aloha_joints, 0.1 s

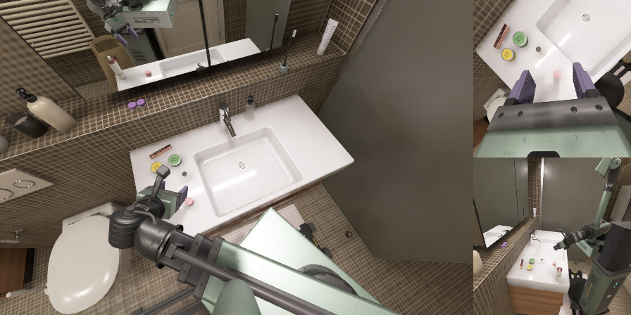R joints -113 16 28 -43 -85 -95, -14 471 1013, 59 34 -73, 50 -87 0, 66. Torso joints 677. Base. Camera 2 214 1539, 34 32 -88, 69 -73 0
[-1.968, 0.016, 0.028, -0.742, -1.487, -1.665, 0.70, 0.677, 0.000, 0.000, 0.000]

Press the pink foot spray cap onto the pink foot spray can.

[-1.968, 0.016, 0.028, -0.742, -1.487, -1.665, 0.70, 0.661, 0.000, 0.000, 0.000]
